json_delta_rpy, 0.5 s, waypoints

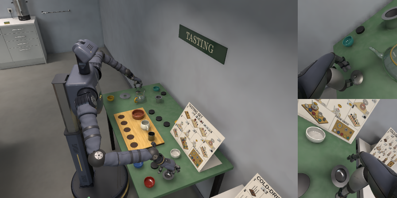R 543 -436 61, 0 0 -100, 100 1 0, 96, tips 15 -12 123, 24 106 124, 6 106 125, -10 40 72, -21 38 69. L 423 610 65, 0 0 -100, -94 -35 0, 26, tips 15 -26 125, 24 -67 125, 6 -67 125, -10 -40 66, -22 -39 60. Base. Camera 324 -1249 1186, 9 82 -56, 99 -11 0

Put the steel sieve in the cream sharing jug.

{"right": {"position": {"x": 0.1, "y": 0.1, "z": -17.6}, "rotation": {"roll": 0.0, "pitch": 0.2, "yaw": -0.5}, "grip": 0.96, "thumb": {"thumb_x": 0.0, "thumb_y": 3.9, "thumb_z": 1.0}, "index": {"index_x": 0.0, "index_y": -7.8, "index_z": 1.2}, "middle": {"middle_x": 0.1, "middle_y": -4.9, "middle_z": 0.0}, "ring": {"ring_x": 0.0, "ring_y": 1.0, "ring_z": -6.0}, "little": {"little_x": 0.6, "little_y": 1.4, "little_z": -9.3}}, "left": {"rotation": {"roll": 0.0, "pitch": 0.0, "yaw": -0.2}, "grip": 0.26, "thumb": {"thumb_x": 0.0, "thumb_y": 0.3, "thumb_z": -0.8}, "index": {"index_x": 0.5, "index_y": -0.2, "index_z": 0.5}, "middle": {"middle_x": 0.0, "middle_y": -0.1, "middle_z": 0.5}, "ring": {"ring_x": 0.6, "ring_y": -0.1, "ring_z": -0.2}, "little": {"little_x": 0.8, "little_y": 0.0, "little_z": 0.3}}}
